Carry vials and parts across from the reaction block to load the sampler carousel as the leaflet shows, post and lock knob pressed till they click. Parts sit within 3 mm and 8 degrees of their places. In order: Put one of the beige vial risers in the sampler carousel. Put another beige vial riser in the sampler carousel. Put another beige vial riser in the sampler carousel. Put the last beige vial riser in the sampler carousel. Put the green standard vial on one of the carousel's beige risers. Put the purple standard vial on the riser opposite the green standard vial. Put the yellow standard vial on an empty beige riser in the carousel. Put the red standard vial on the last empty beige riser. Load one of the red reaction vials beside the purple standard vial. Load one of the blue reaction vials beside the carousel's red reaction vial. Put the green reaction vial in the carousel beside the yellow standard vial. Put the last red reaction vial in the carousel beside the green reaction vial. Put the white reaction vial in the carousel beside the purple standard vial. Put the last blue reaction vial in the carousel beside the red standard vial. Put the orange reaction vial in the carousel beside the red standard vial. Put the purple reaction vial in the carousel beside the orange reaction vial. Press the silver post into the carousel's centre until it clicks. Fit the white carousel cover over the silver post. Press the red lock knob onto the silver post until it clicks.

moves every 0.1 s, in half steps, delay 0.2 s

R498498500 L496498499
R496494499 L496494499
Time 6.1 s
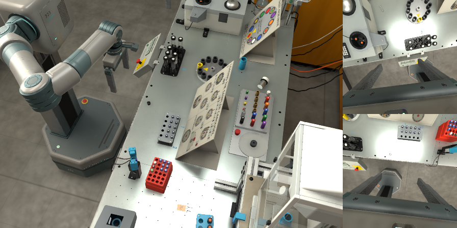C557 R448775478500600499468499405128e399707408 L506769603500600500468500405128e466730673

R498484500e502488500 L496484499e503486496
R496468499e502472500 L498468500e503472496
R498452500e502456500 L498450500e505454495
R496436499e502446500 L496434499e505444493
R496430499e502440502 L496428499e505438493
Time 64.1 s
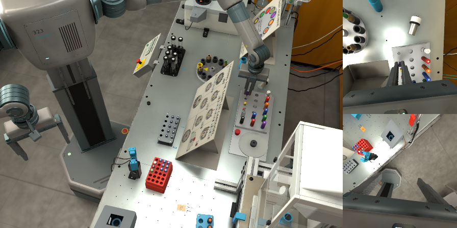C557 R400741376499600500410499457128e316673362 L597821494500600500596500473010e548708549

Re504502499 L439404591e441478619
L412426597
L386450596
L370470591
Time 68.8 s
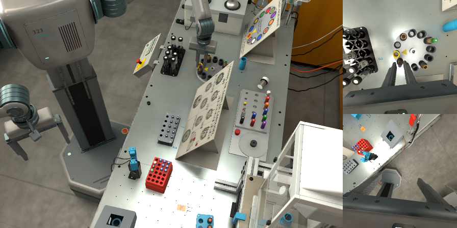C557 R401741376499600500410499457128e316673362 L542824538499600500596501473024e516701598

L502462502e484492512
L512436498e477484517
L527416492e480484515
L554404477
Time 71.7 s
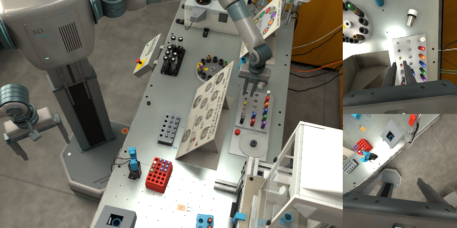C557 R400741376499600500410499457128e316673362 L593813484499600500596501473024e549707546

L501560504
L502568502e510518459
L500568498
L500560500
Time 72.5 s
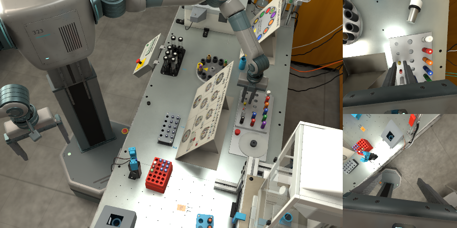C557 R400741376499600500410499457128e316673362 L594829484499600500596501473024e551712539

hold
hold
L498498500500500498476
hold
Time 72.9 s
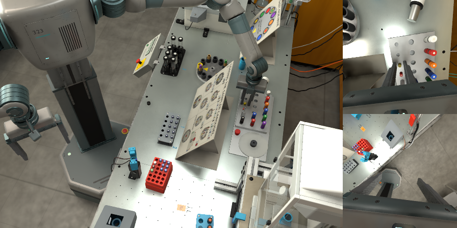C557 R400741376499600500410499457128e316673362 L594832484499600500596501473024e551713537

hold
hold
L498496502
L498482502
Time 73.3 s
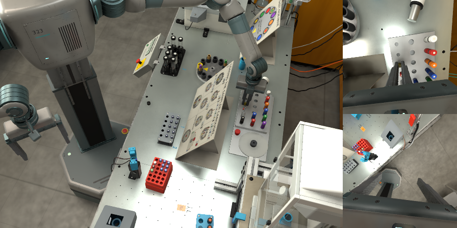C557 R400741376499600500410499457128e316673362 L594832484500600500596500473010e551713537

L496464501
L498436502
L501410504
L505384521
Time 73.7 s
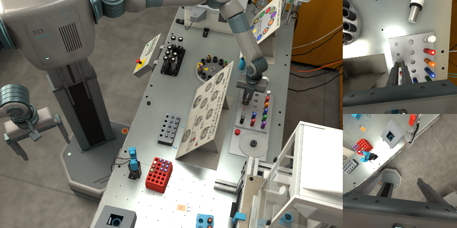C557 R401741376499600500410499457128e316673362 L594830484500600500596500473010e551712538

L504368545
L501368569500500502500
L490378589
L473396611
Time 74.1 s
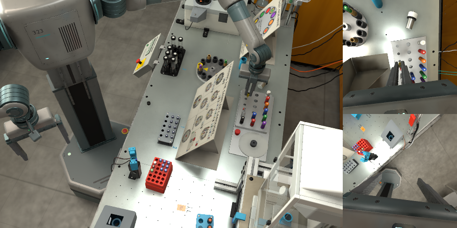C557 R400741376499600500410499457128e316673362 L595816486501600500596500473010e549707547

L456416627
Re504502499 L437440635e428484629
L425460637e418488628
L413480637e410492625
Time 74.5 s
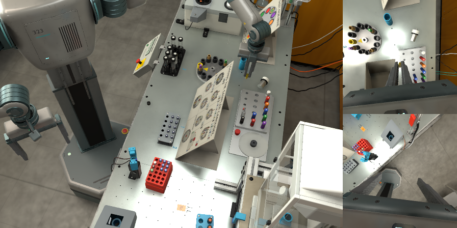C557 R400741377499600500410499457128e316673362 L592798504500600500596500473010e542703565

L405494636
L405504634
L403512632e402482598
L406522630e397484593
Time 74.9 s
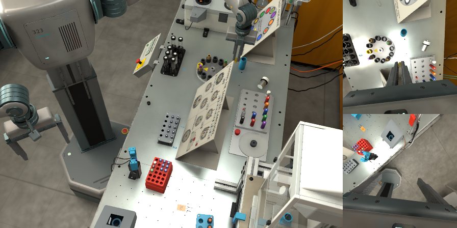C557 R400741377499600500410499457128e316674362 L579795525500600500596500473010e528701585

L406532628e398488583
L409548619e408492568
L415558605e418494557
L430566583e440502540
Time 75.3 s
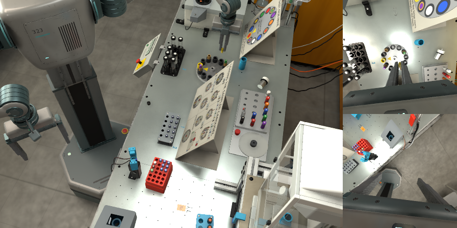C557 R400741377499600500410499457128e316673362 L566798545500600500596500473010e513698600

L446564559e463512523
L465556534
L482542516
L491524507
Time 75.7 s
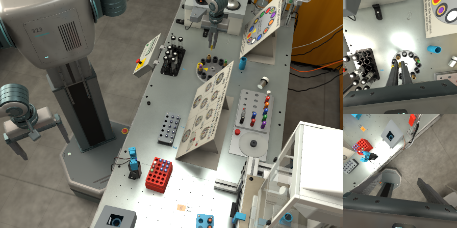C557 R400741377499600500410499457128e316673362 L555808558500600500596500473010e502698608

L495510503
hold
hold
L500512500
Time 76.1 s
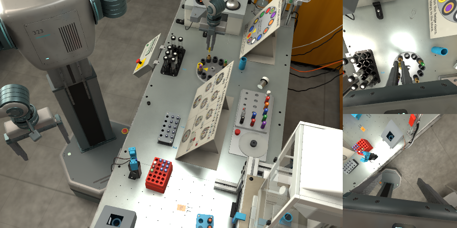C557 R401741376499600500410499457128e316674362 L554813559499600500596501473010e502699608

L504526501
L504536501
L502536502
Re502500498 L500534502e511518493
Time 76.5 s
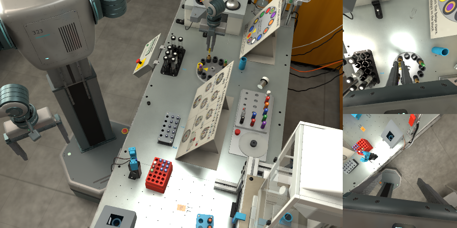C557 R400741377499600500410499457128e316674362 L554814559499600500596501473010e502700607

L496532501
L496528501
L498524502
L498516502
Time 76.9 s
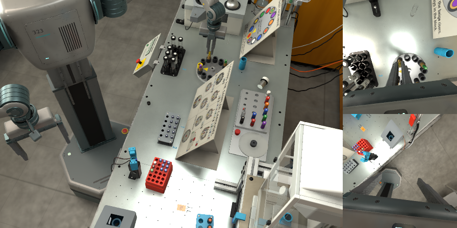C557 R400741376499600500410499457128e316674362 L555821559499600500596501473010e505702606

hold
hold
hold
hold
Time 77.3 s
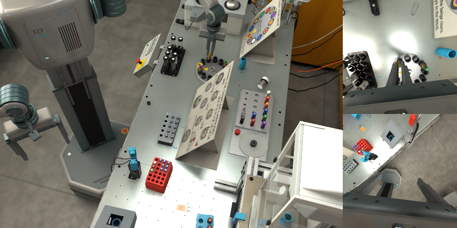C557 R400741376499600500410499457128e316674362 L555823559499600500596501473010e506704605

L498502502500500498514
hold
hold
hold
L498488500500500500500
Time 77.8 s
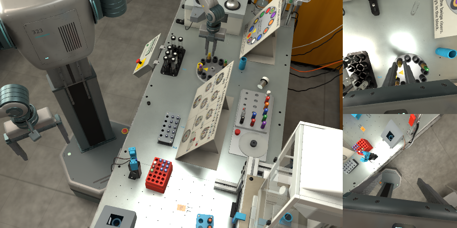C557 R400741376499600500410499457128e317674362 L555824559500600500596500473024e506704605

L498470500
L503444492e491482507
Re502502498 L515418480e493476505
L532402460e507476493
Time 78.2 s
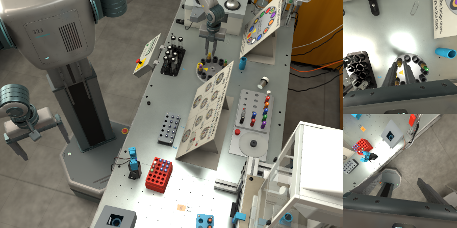C557 R400741376499600500410499457128e316674362 L555823559500600500596500473024e506703605

Re502496500 L551398436e533480478
L566406416e553490463
L574420399e572498447
L577438391e584504435
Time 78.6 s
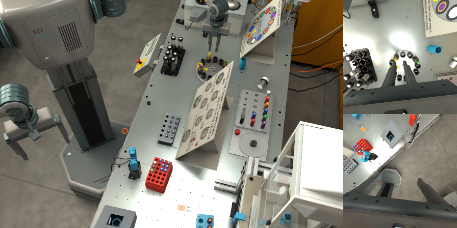C557 R400741377499600500410499457128e316674362 L558812555500600500596500473024e506700605

L578454385e589508425
L581464382e592512414
L581470378
L580474372
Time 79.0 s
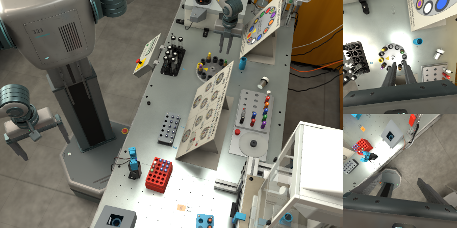C557 R401741376499600500410499457128e316673362 L571799538500600500596500473024e517700596

L577476367
L569484362
L560494359
L543510359
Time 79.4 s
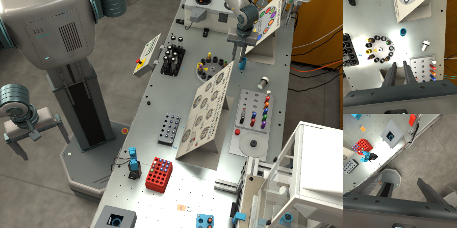C557 R400741376499600500410499457128e316673362 L584795519499600500596501473024e532701581

L525524358
L508540364
L497556370
L491566390
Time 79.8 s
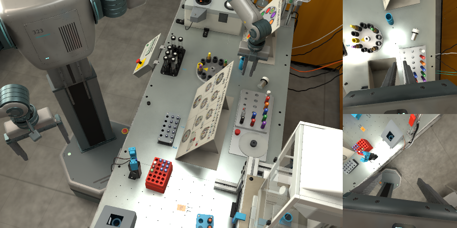C557 R401741376499600500410499457128e316673362 L591795500499600500596501473024e543703562

L491568416
L493560447e519514434
L496546471
L496528485
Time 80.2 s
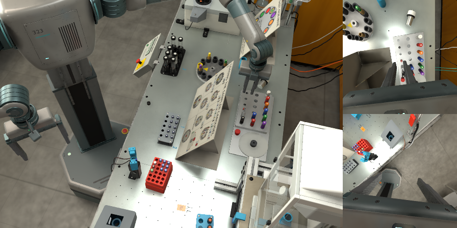C557 R400741376499600500410499457128e316673362 L592805479499600501596501473024e549706546

L497514494
hold
hold
hold
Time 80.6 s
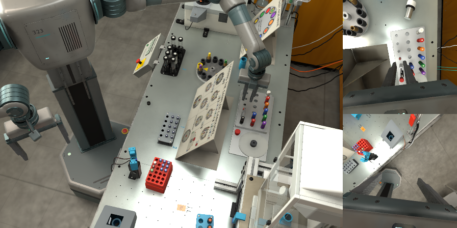C557 R400741377499600500410499457128e316673362 L591812475500600500596501473024e551707541

hold
L498510502
L498526502
L500546502
L500562502
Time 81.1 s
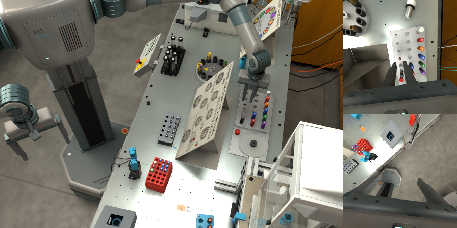C557 R400741376499600500410499457128e316673362 L591812475500600500596500473024e551707540

L500570502
L495572503
L495564503
L495554503
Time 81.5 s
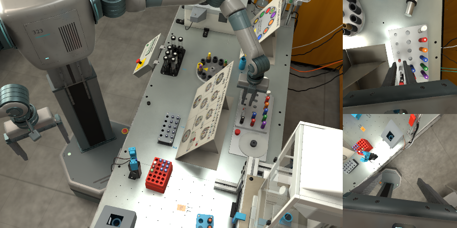C557 R400741376499600500410499457128e316673362 L592821475500600500596501473024e551710537

L496538501
L496526499
hold
L498506500
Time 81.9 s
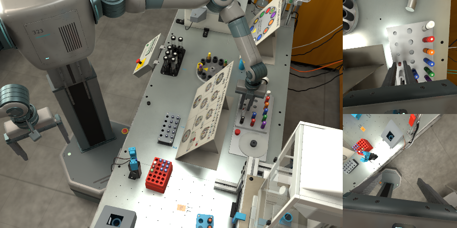C557 R400741376499600500410499457128e316673362 L591830475499600500596501473024e552714533

hold
L498498500500500500476
hold
hold
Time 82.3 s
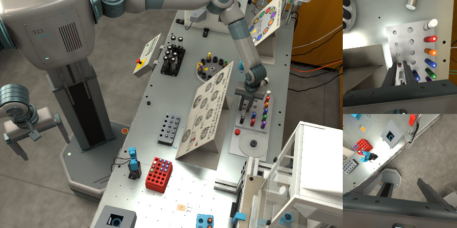C557 R400741376499600500410499457128e316673362 L591833475500600500596500473024e552715532

hold
hold
L496484499
L496466499
L494438499
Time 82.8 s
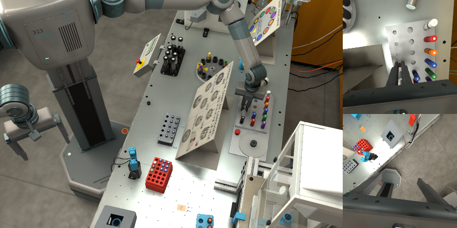C557 R400741376499600500410499457128e316673362 L591833475499600500596501473010e552715532

L494412501
L494384501
L495364505
L499360522
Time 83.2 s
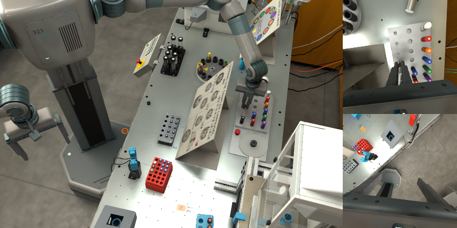C557 R401741376499600500410499457128e316673362 L591826475500600500596500473010e551712535

L502370545
L501394579
L499418611
L488444634
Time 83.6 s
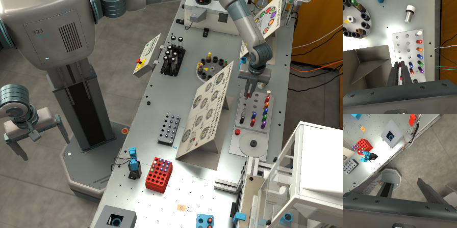C557 R400741376499600500410499457128e316673362 L591804478500600500596500473010e550706545

Re506502499 L474464646e445490620
L452484645e437494623
L429502638e427500621
L407522623
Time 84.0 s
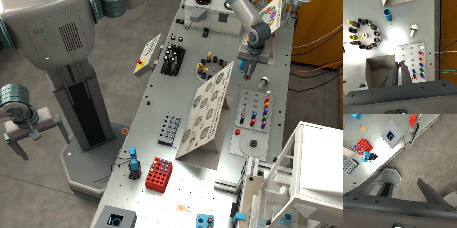C557 R401741377499600500410499457128e316673362 L591795495500600500596500473010e543703562

L393536606
L385552585
L388564566
L409568544e469496538
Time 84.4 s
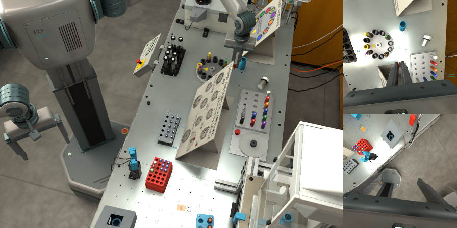C557 R400741377499600500410499457128e316673362 L577798517500600500596500473010e532702581

L431564529
L457550516
L477536509
L487520504
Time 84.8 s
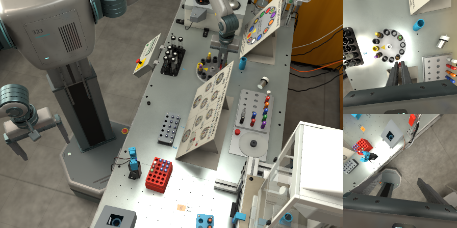C557 R400741376499600500410499457128e316674362 L564809524500600500596500473010e526701588

L494510503
hold
hold
hold
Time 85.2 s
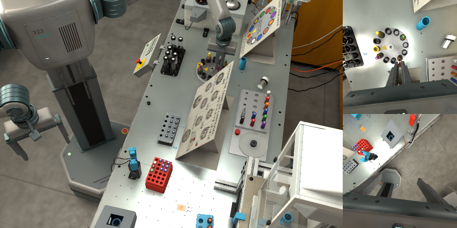C557 R401741376499600500410499457128e316674362 L562813525499600500596501473010e526701588

L500512502
L499526504
L499536506
L497538506
L497534504
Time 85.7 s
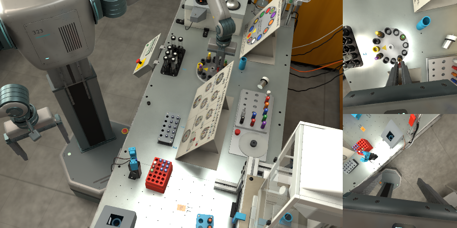C557 R400741376499600500410499457128e316674362 L562813525499600500596501473010e526701587

L495532503
L496528501
L494524501
L496516501e505508493
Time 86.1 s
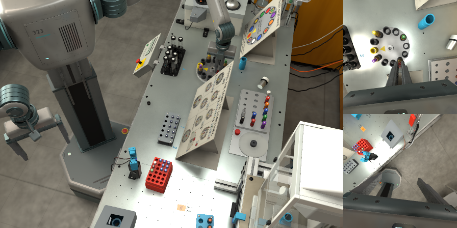C557 R401741376499600500410499457128e316674362 L562819525499600500596501473010e529702585

hold
hold
hold
hold
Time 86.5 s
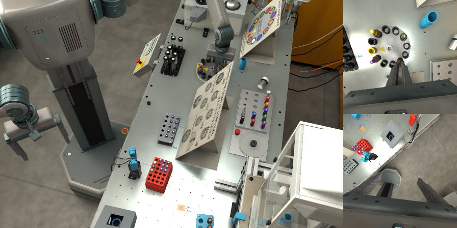C557 R400741376499600500410499457128e316674362 L562823525500600500596500473010e530702583

L498500502500500500519
hold
hold
hold
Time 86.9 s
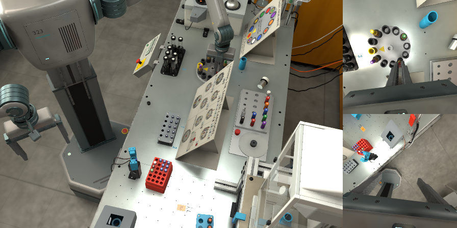C557 R400741376499600500410499457128e316674362 L562823525500600500596500473010e530703584

L496494499
L496480501
L500462502
L512434498
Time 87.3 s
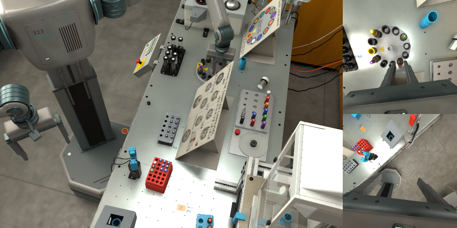C557 R400741376499600500410499457128e316674362 L562824525500600500596500473029e530703584

L528412490
Re502498498 L554400473e500500500
L580402458
L603418443
